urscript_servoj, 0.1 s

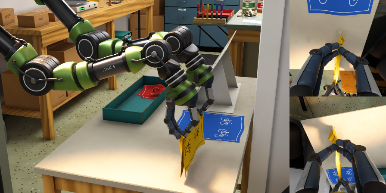R joints -10 40 69 -9 -70 -167, 751 -116 143, 0 0 -100, -100 5 0, 0, tips 0 -9 145, 12 4 146, -12 3 147. L joints -14 44 62 -8 -67 -169, 761 66 142, -1 0 -100, 100 -5 -1, 0, tips 0 9 146, 12 -4 147, -12 -3 147. Torso joints 615. Base. Camera 1006 -1127 621, -32 89 -34, 94 33 -1
servoj([-0.1793, 0.7009, 1.1987, -0.1572, -1.2177, -2.9075]) # right
rq_move(255) # right
set_thumb([0.000, -0.009, 0.145]) # right
set_index([0.012, 0.004, 0.146]) # right
set_middle([-0.012, 0.003, 0.147]) # right
servoj([-0.2446, 0.7603, 1.0875, -0.1359, -1.1640, -2.9413]) # left
rq_move(255) # left
set_thumb([0.000, 0.009, 0.146]) # left
set_index([0.012, -0.004, 0.147]) # left
set_middle([-0.012, -0.003, 0.147]) # left
set_torso([0.615])
set_base([0.000, 0.000, 0.0000])

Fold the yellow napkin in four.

servoj([-0.1801, 0.7025, 1.2031, -0.1571, -1.2249, -2.9081]) # right
set_thumb([0.000, -0.003, 0.143]) # right
set_index([0.012, 0.000, 0.145]) # right
set_middle([-0.012, -0.002, 0.144]) # right
servoj([-0.2440, 0.7622, 1.0885, -0.1355, -1.1678, -2.9426]) # left
set_thumb([0.000, 0.002, 0.143]) # left
set_index([0.012, 0.001, 0.144]) # left
set_middle([-0.012, 0.003, 0.145]) # left
set_base([0.000, 0.000, -0.0001])
